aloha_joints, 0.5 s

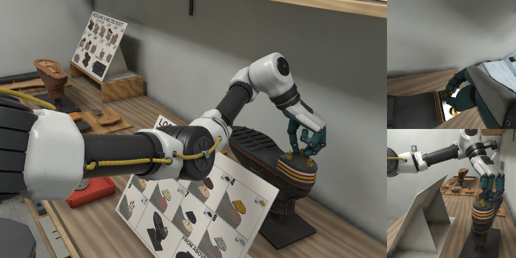R joints 57 31 45 -18 -92 67, 523 -625 237, 0 0 -100, -7 -100 0, 10, tips 13 34 124, 24 59 125, 6 59 124, -10 41 57, -21 41 52. Torso joints 405. Base. Camera -270 -427 658, 89 9 -44, 12 -99 4
[1.002, 0.542, 0.793, -0.314, -1.601, 1.164, 0.11, 0.013, 0.034, 0.124, 0.024, 0.059, 0.125, 0.006, 0.059, 0.124, -0.010, 0.041, 0.057, -0.021, 0.041, 0.052, 0.405, 0.000, 0.000, 0.000]

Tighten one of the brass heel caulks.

[0.837, 0.629, 1.058, -0.069, -1.540, 0.854, 0.10, 0.013, 0.033, 0.124, 0.024, 0.060, 0.125, 0.006, 0.060, 0.124, -0.009, 0.042, 0.057, -0.021, 0.040, 0.052, 0.405, 0.000, 0.000, 0.000]
